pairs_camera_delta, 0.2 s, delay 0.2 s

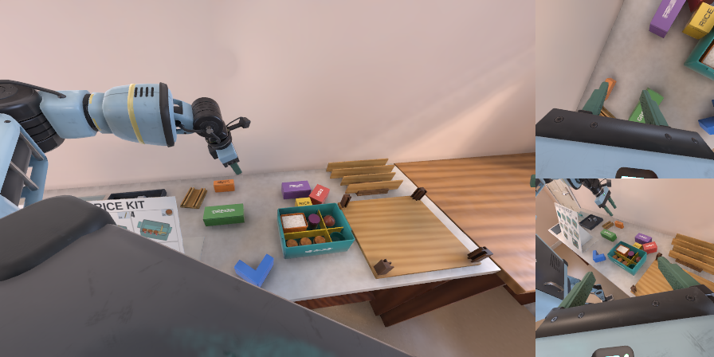R 410 37 253, -70 2 72, 59 -55 59, 110. L -111 -51 611, 16 45 88, 37 79 -48, 56. Base. Camera 1445, 0 -73 -68

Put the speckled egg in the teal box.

R: position x=+0 y=+0 z=+0 rotation rx=+0.0 ry=+0.0 rz=+0.0 | L: position x=-132 y=+1 z=+10 rotation rx=+0.0 ry=-6.9 rz=-0.7 | base forward=+0 left=+0 turn_left=+0.0
